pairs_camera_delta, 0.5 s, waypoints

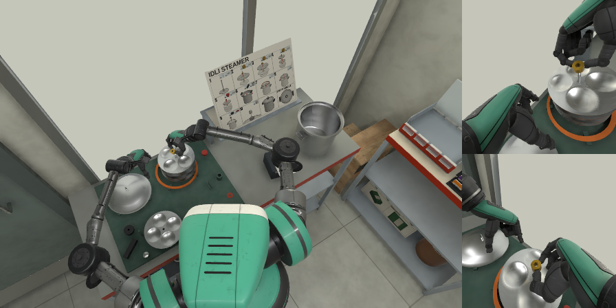R -247 -9 1291, -25 72 65, -72 -58 37, 8, tips 18 30 106, 18 61 108, 6 44 66, -10 42 59, -21 40 53. L -364 51 1306, 26 49 83, 9 85 -53, 59, tips 15 5 125, 15 -93 127, 6 -43 72, -10 -41 64, -22 -39 58. Base. Camera 1252, 0 -54 -84

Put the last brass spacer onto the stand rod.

R: position x=+3 y=+4 z=+11 rotation rx=-5.2 ry=-3.5 rz=+2.3 grip=-4 thumb thumb_x=+0 thumb_y=+1 thumb_z=-1 index index_x=+1 index_y=-5 index_z=-2 middle middle_x=+0 middle_y=+0 middle_z=+0 ring ring_x=+0 ring_y=+0 ring_z=+0 little little_x=+0 little_y=+0 little_z=+0 | L: position x=+0 y=+0 z=+0 grip=+1 thumb thumb_x=+0 thumb_y=-1 thumb_z=+0 index index_x=+0 index_y=-4 index_z=-1 middle middle_x=+0 middle_y=+0 middle_z=+0 ring ring_x=+0 ring_y=+0 ring_z=+0 little little_x=+0 little_y=+0 little_z=+0
